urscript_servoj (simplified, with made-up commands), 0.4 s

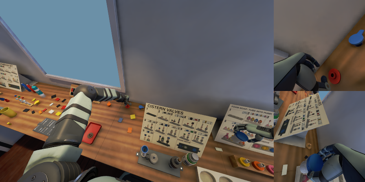R joints 136 55 -11 72 -15 -52 -88, 481 -494 212, -1 0 -100, 65 76 0, 46, tips 12 11 104, 18 69 105, 3 70 105, -11 63 102. L joints 97 26 31 70 15 8 -34, 637 264 60, 0 0 -100, -100 -1 0, 18, tips 14 -18 91, 14 -61 92, 5 -36 62, -8 -34 55. Torso joints 834. Base. Head 16 44. Camera 134 21 751, 69 20 -70, 28 -96 0
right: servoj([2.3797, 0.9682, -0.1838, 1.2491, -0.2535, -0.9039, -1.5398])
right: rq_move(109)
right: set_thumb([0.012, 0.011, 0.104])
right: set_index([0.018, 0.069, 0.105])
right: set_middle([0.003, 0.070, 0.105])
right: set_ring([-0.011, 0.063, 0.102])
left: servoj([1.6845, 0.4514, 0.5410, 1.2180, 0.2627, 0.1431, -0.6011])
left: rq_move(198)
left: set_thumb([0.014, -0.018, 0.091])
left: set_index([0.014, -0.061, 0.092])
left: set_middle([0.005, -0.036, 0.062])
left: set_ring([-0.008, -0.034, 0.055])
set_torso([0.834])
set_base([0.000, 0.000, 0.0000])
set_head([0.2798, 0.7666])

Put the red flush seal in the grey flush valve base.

right: servoj([2.3813, 0.9679, -0.1849, 1.2500, -0.2534, -0.9038, -1.5398])
right: rq_move(157)
right: set_thumb([0.013, 0.030, 0.101])
right: set_index([0.017, 0.058, 0.104])
right: set_middle([0.003, 0.062, 0.104])
right: set_ring([-0.010, 0.061, 0.102])
left: servoj([1.5691, 0.4112, 0.5349, 1.0977, 0.2036, 0.1280, -0.6068])
left: rq_move(197)
left: set_thumb([0.014, -0.017, 0.091])
left: set_index([0.014, -0.061, 0.091])
set_base([0.000, 0.000, -0.0001])
